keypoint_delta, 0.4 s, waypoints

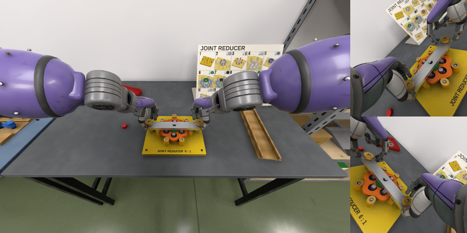R 94 334 307, 1 100 1, -32 0 95, 40, tips 15 19 124, 23 74 126, 6 74 125, -10 40 66. L -99 337 307, 1 100 -1, -38 -1 -93, 40, tips 15 -19 124, 24 -74 125, 7 -74 125, -10 -40 66. Base. Head 0 45. Camera 418, 0 71 71, 100 0 0

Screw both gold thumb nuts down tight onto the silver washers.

R501501501526499517473500480t500500500i500500500m500500500r500501499 L501498500532501495465500511t500501500i500500500m500500500r500499499 B500500500 E501500
